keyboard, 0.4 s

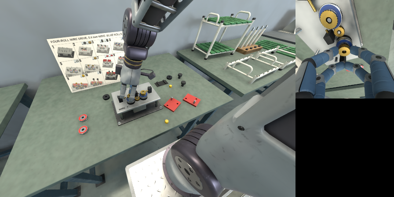R -94 312 304, -28 96 -2, 9 0 -100, 20, tips 18 -18 146, 18 17 146, -18 5 142, -18 -7 142. Base. Head -24 48. Camera 443, 0 74 67, 100 0 0

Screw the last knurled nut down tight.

> d1 w7 e30 x16 thumb 1 -2 2 index 0 5 4 middle 0 5 4 ring 0 -5 4
